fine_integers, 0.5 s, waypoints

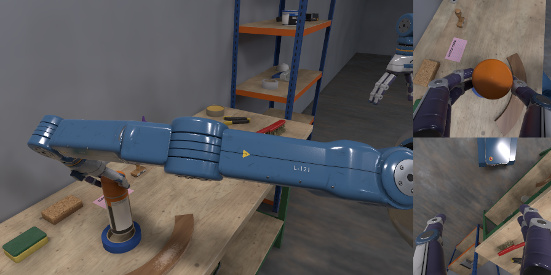R 546 -225 1240, 0 0 -100, 0 100 0, 126, tips 0 -75 146, 12 74 147, -12 74 147. L 458 723 1104, 48 -32 -82, -54 -84 1, 57, tips 0 54 145, 12 -21 147, -12 -20 146. Camera -250 622 1558, 87 -21 -44, -23 -97 1
54616,-22460,124047,-2,-31385,11,12610,0,-7488,14559,1151,7361,14675,-1151,7361,14675,45848,72304,110353,27239,-7867,8526,5743,0,5392,14473,1152,-2097,14679,-1152,-2025,14640

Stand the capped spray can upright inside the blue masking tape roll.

54598,-22512,124048,-2,-31401,3,12610,0,-7487,14560,1152,7360,14675,-1152,7360,14675,45462,72362,109425,27267,-7971,8645,4268,0,2291,14225,1152,52,13855,-1152,116,13819
